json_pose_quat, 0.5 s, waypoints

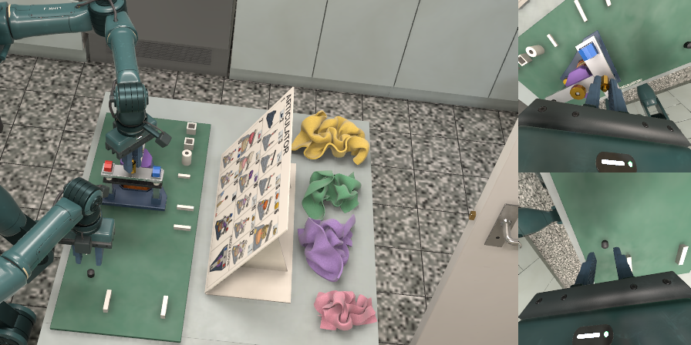R 391 -219 73, 0 0 -100, 100 1 0, 32. L 450 -1 144, 0 0 -100, -64 -77 0, 15. Base. Camera 672 -1226 1543, 4 66 -75, 99 6 10
{"right": {"position": [0.391, -0.219, 0.073], "rotation": [0.002, 0.703, 0.711, 0.000], "gripper": 0.032}, "left": {"position": [0.450, -0.001, 0.144], "rotation": [0.000, 0.941, -0.339, 0.000], "gripper": 0.015}, "base": [0.000, 0.000, 0.000]}

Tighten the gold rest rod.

{"right": {"rotation": [0.002, 0.705, 0.709, 0.000]}, "left": {"rotation": [0.000, 0.824, -0.567, 0.000], "gripper": 0.010}}
